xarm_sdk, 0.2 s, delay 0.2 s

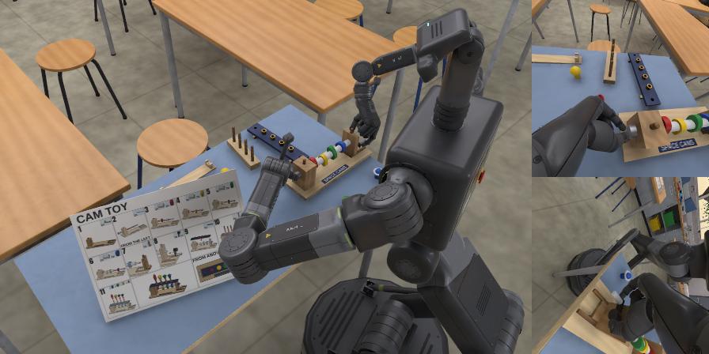R 307 -325 816, 25 38 -89, -95 26 -16, 26, tips 15 19 124, 14 77 125, 7 45 63, -10 43 56, -22 42 51. L 401 -45 814, -36 -61 -71, -93 14 35, 0, tips 16 -38 125, 16 -55 126, 6 -43 74, -10 -40 66, -21 -39 59. Base. Camera -96 866 1878, 38 -59 -72, -84 -54 0
right.set_servo_cartesian([307.4, -324.6, 816.1, -169.8, 25.2, -101.0])
right.set_gripper_position(233)
right.move_thumb(14.9, 19.4, 124.2)
right.move_index(14.2, 76.8, 125.1)
right.move_middle(6.6, 44.6, 62.8)
right.move_ring(-9.8, 43.4, 55.6)
right.move_little(-22.0, 41.7, 50.6)
left.set_servo_cartesian([401.3, -44.8, 813.9, 153.6, -37.8, -81.4])
left.set_gripper_position(0)
left.move_thumb(16.0, -38.0, 124.9)
left.move_index(16.1, -55.5, 125.7)
left.move_middle(6.4, -43.3, 74.2)
left.move_ring(-9.7, -40.5, 65.9)
left.move_little(-21.5, -39.2, 59.2)
base.move(0.0, 0.0, 0.0)

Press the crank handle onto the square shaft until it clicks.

right.set_servo_cartesian([306.5, -327.1, 816.9, -169.8, 25.2, -101.0])
right.set_gripper_position(100)
right.move_thumb(16.7, 35.1, 121.2)
right.move_index(16.7, 61.1, 122.3)
right.move_middle(6.6, 43.9, 63.4)
right.move_ring(-9.9, 43.0, 55.7)
right.move_little(-21.6, 41.5, 50.9)
left.set_servo_cartesian([400.6, -46.3, 813.9, 153.5, -37.9, -81.3])
left.move_thumb(17.8, -36.8, 124.7)
left.move_index(16.8, -56.0, 125.9)
left.move_middle(6.4, -43.5, 73.8)
left.move_ring(-9.8, -39.8, 65.3)
left.move_little(-21.3, -39.2, 59.2)
base.move(0.0, 0.1, 0.0)
